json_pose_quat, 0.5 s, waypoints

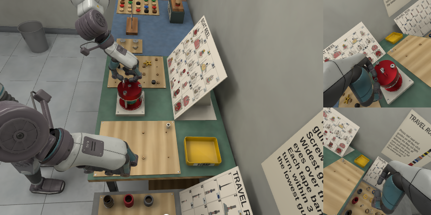R 572 -404 229, 1 0 -100, 100 -1 1, 10, tips 24 37 133, 26 79 135, 9 55 92. L 589 35 107, -1 0 -100, -99 17 1, 8, tips 24 -38 133, 26 -79 135, 9 -54 92. Base. Camera 643 -603 728, 11 62 -78, 99 -7 8
{"right": {"position": [0.572, -0.404, 0.229], "rotation": [0.003, 0.711, 0.703, 0.002], "gripper": 0.010, "thumb": [0.024, 0.037, 0.133], "index": [0.026, 0.079, 0.135], "middle": [0.009, 0.055, 0.092]}, "left": {"position": [0.589, 0.035, 0.107], "rotation": [0.004, 0.645, -0.764, -0.002], "gripper": 0.008, "thumb": [0.024, -0.038, 0.133], "index": [0.026, -0.079, 0.135], "middle": [0.009, -0.054, 0.092]}, "base": [0.000, 0.000, 0.000]}

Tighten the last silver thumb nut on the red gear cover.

{"right": {"position": [0.572, -0.405, 0.228]}, "left": {"position": [0.586, 0.035, 0.106], "rotation": [0.002, 0.866, -0.500, -0.003], "gripper": 0.007, "thumb": [0.024, -0.039, 0.133], "index": [0.026, -0.077, 0.135]}}
